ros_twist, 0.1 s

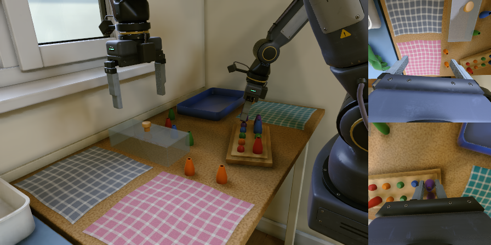R 470 -96 68, 23 12 -97, 47 -88 0, 27. L 486 323 236, 0 0 -100, 0 -100 0, 110. Base. Camera 24 669 397, 64 -67 -37, -73 -68 -4

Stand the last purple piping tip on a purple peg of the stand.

right_twist: {linear: {x: 0.001, y: 0.000, z: -0.022}, angular: {x: 0.00, y: 0.00, z: 0.00}}
right_gripper: {position: 0.024}
left_twist: {linear: {x: 0.000, y: 0.000, z: 0.000}, angular: {x: 0.00, y: 0.00, z: 0.00}}
left_gripper: {position: 0.110}
cmd_vel: {linear: {x: 0.000, y: 0.000}, angular: {z: 0.00}}
